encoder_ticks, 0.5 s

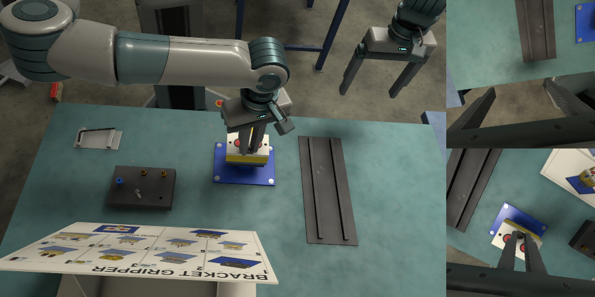R joints 98 9 -98 88 -82 83 -104, 603 44 118, 0 0 -100, 3 -100 0, 16. L joints 94 61 -85 110 -86 97 29, 555 366 165, 0 0 -100, -34 -94 0, 112. Torso joints 708. Base. Camera 946 -146 756, -48 18 -86, 29 95 3
3159,2156,929,3052,1110,2993,868,16,3113,2738,1084,3296,1074,3154,2382,112,708,0,0,2048

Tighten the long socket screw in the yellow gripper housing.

3161,2154,926,3049,1113,2992,936,0,3113,2738,1084,3296,1074,3154,2382,112,708,0,0,2048
